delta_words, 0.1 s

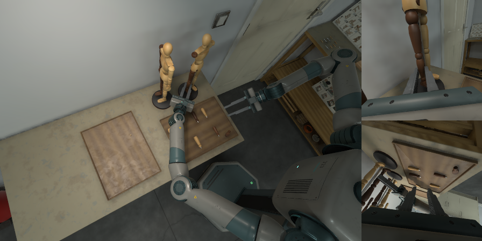R 396 889 406, -77 59 -24, 42 19 -89, 37. L 175 925 571, 28 19 94, 96 1 -29, 21. Base. Camera 1028, 13 93 35, 99 -14 0

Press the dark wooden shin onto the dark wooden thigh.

R right 0 L down 2 tipaway 0 close 1 B500500500
